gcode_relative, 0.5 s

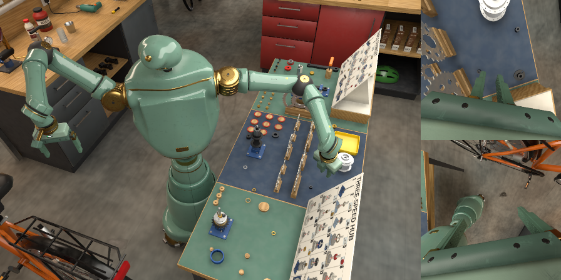R 305 -419 1269, 0 0 -100, 0 -100 0, 110. L 375 604 985, -8 14 -99, 89 46 -1, 23. Base. Camera 1167 89 2143, -68 3 -73, 13 99 -8

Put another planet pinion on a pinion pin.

T2 G91 G1 X-19.7 Y79.1 Z-76.5 A1.4 B0.8 C1.9 S23.1
